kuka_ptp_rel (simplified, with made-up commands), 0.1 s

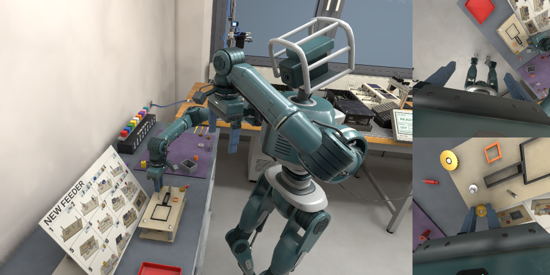R joints 62 40 -70 87 -111 90 -96, 503 -222 79, -1 1 -100, 66 75 0, 23. L joints 118 27 -76 88 -63 116 -109, 403 105 476, 0 0 -100, 0 -100 0, 110. Torso joints 453. Base. Camera 721 656 824, -39 -79 -48, -91 41 5

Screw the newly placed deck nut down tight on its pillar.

R: PTP_REL {A1 -0.11, A2 -0.03, A3 0.16, A4 0.01, A5 -0.10, A6 0.07, A7 1.82}
R: GRIP(12.9)
